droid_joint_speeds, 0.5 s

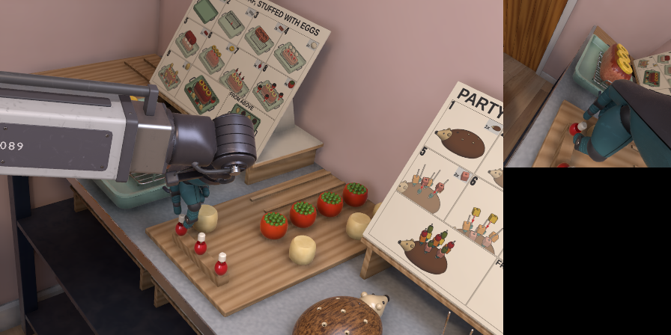R joints 15 82 32 36 -91 -104, 531 -15 73, 0 0 -100, 5 100 0, 11, tips 15 27 122, 15 68 123, 6 37 87, -9 31 79, -18 32 70. Torso joints 704. Base. Camera 82 -802 731, 51 69 -52, 84 -53 12

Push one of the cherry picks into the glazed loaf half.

[0.00, -0.01, 0.004, 0.00, -0.01, 0.00, 0.93, 0.000, 0.005, 0.000, 0.000, -0.002, 0.000, 0.000, 0.000, 0.000, 0.000, 0.000, 0.000, 0.000, 0.000, 0.000, 0.000, 0.000, 0.000, 0.000]
